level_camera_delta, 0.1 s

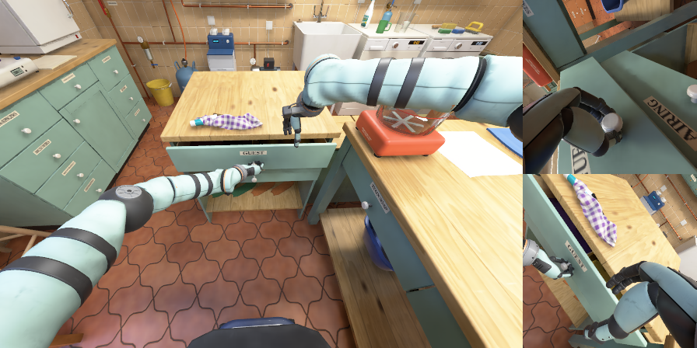R 95 325 420, 3 99 -13, -26 13 96, 58, tips 13 4 105, 18 74 105, 4 74 105. L -28 547 518, -5 41 91, -100 -1 -5, 5, tips 12 -33 101, 20 -48 103, 4 -51 100. Base. Head -3 34. Camera 1245, 1 76 65, 100 -1 0

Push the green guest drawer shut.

R500501501500500500501t500500500i500500500m500500500 L498502515499499499495t510479489i497518491m499493506 B500500500 E500501
